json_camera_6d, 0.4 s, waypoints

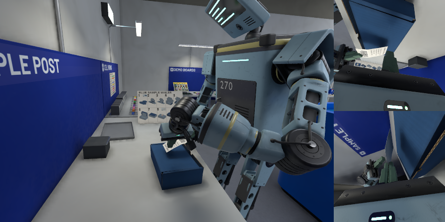R 91 131 778, -67 30 -67, 13 95 30, 0. L 13 135 654, -20 65 73, -95 4 -30, 0. Base. Camera 460, 3 -97 -25
{"right": {"position": [0.091, 0.131, 0.778], "rotation": [-0.728, -0.118, 0.675, 0.126, 0.946, 0.300], "gripper": 0.000}, "left": {"position": [0.013, 0.135, 0.654], "rotation": [0.228, 0.758, -0.611, -0.953, 0.044, -0.300], "gripper": 0.000}, "base": [0.000, 0.000, 0.000]}

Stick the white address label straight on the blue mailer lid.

{"right": {"position": [0.082, 0.152, 0.783], "rotation": [-0.728, -0.105, 0.677, 0.134, 0.947, 0.291], "gripper": 0.003}, "left": {"position": [0.006, 0.145, 0.689], "rotation": [0.218, 0.759, -0.613, -0.957, 0.042, -0.289], "gripper": 0.002}, "base": [0.000, 0.000, 0.000]}
